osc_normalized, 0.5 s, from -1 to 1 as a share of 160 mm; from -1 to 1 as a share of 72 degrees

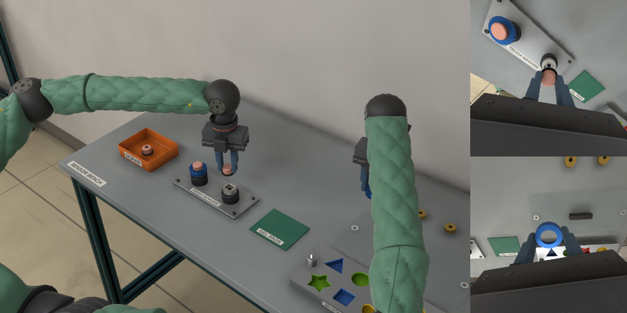R 636 -710 151, 0 0 -100, -26 -97 0, 48. L 666 -329 122, 0 0 -100, 3 -100 0, 26. Camera -425 -770 1042, 74 29 -60, 31 -95 -6

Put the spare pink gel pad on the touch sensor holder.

[-0.001, -0.004, -0.002, 0.000, 0.000, 0.000, 0.37, -0.007, -0.008, -0.245, 0.002, 0.001, 0.033, 0.57]
